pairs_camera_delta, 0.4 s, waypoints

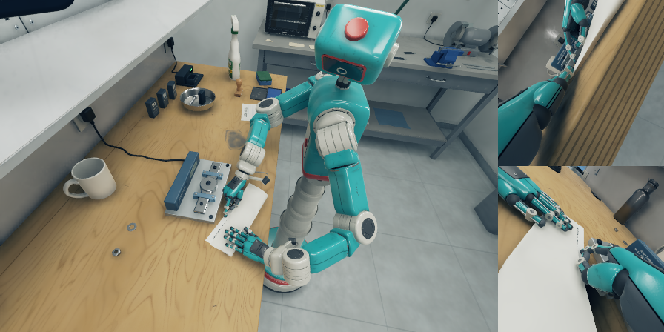R -40 122 669, 4 90 44, -76 31 -57, 0, tips 22 52 62, 19 72 80, 4 26 42, -7 25 39, -14 25 36. L -8 221 617, -40 44 80, 74 67 0, 21, tips 36 -68 49, 17 -96 63, 3 -102 67, -11 -96 64, -26 -81 56. Camera 1550, 6 -68 -73

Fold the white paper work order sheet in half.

R: position x=+0 y=+1 z=+2 rotation rx=+0.6 ry=+0.3 rz=-0.2 thumb thumb_x=+0 thumb_y=+0 thumb_z=+0 index index_x=-2 index_y=-8 index_z=+2 middle middle_x=+0 middle_y=+0 middle_z=+1 ring ring_x=+0 ring_y=+0 ring_z=+0 little little_x=+1 little_y=-1 little_z=+0 | L: position x=+8 y=+4 z=-11 rotation rx=-4.1 ry=-1.4 rz=+1.6 grip=-1 thumb thumb_x=+1 thumb_y=+0 thumb_z=+0 index index_x=+0 index_y=+0 index_z=-1 middle middle_x=-1 middle_y=+0 middle_z=+0 ring ring_x=+0 ring_y=+1 ring_z=+1 little little_x=+0 little_y=+0 little_z=+0
